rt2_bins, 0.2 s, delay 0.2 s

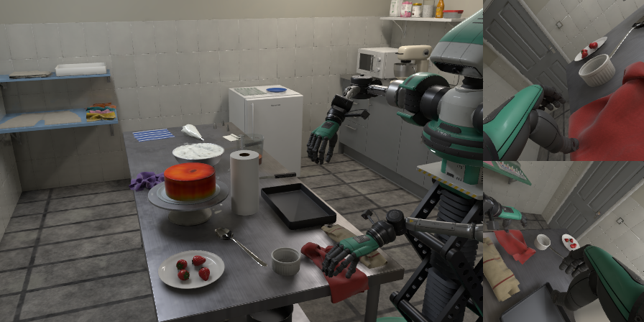R 419 -197 1094, 15 9 -98, 85 50 18, 40, tips 15 19 124, 21 75 125, 4 75 125, -12 74 122, -27 76 110. L 547 128 874, 42 1 -91, -91 0 -42, 70, tips 15 -4 125, 21 -89 125, 4 -89 125, -12 -90 121, -28 -92 108. Base. Camera 1144 1024 1594, -31 -89 -34, -94 33 -1

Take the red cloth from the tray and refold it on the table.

0 128 128 128 128 128 128 148 128 128 128 128 128 128 128 128 128 128 128 128 128 128 128 129 129 135 126 129 128 0 128 136 126 128 125 128 128 122 129 128 124 128 128 124 125 128 128 128
